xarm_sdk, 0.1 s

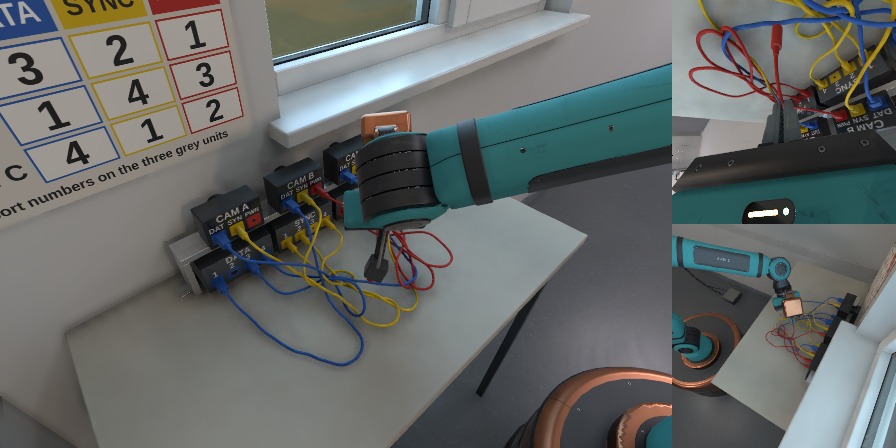R 515 439 119, 57 -22 -79, 36 93 0, 3. Camera 131 655 506, 70 -26 -66, -37 -93 -3
arm.set_servo_cartesian([514.8, 438.7, 119.1, -180.0, 38.0, 158.7])
arm.set_gripper_position(22)

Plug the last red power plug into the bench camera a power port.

arm.set_servo_cartesian([466.7, 436.4, 109.8, -179.9, 38.0, 160.7])
arm.set_gripper_position(0)
